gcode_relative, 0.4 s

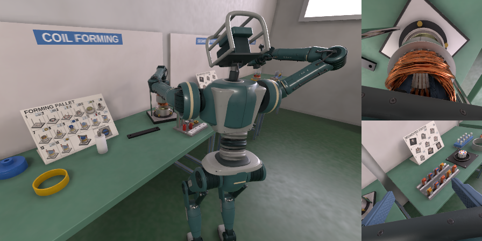R 405 -320 444, 88 0 -47, 0 -100 0, 110. L 630 260 188, -1 -1 -100, 59 -81 0, 28. Base. Camera -675 419 599, 88 -21 -43, -23 -97 2

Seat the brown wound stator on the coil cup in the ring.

T2 G91 G1 X1.7 Y-0.2 Z-0.5 A0.1 B-0.2 C-0.1 S68.0
